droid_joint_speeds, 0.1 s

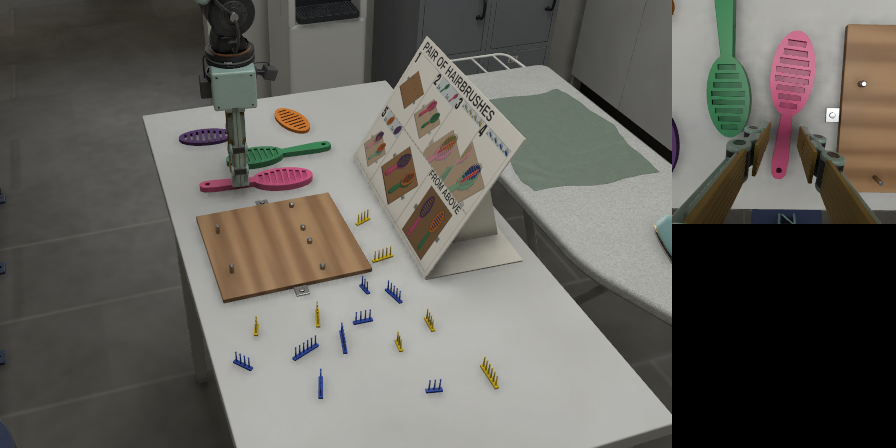R joints -2 44 100 0 36 9, 823 26 924, 0 0 -100, -13 -99 0, 44. Torso joints 153. Base. Camera 571 -1287 1779, 27 75 -60, 95 -32 1

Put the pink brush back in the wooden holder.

[0.01, 0.04, 0.03, 0.00, -0.07, -0.01, 0.75, 0.000, 0.000, 0.000, 0.00]
